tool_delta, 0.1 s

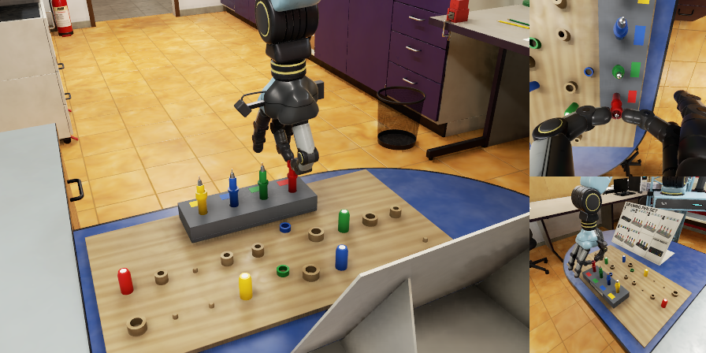R 37 462 867, 3 100 4, -38 -3 92, 14, tips 0 -22 157, 30 100 174, 0 16 160, -30 100 174. Camera 566, -2 49 87, 100 3 0

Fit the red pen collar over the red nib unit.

R500500504500500500486t500503499i500500500m500495498r500500500
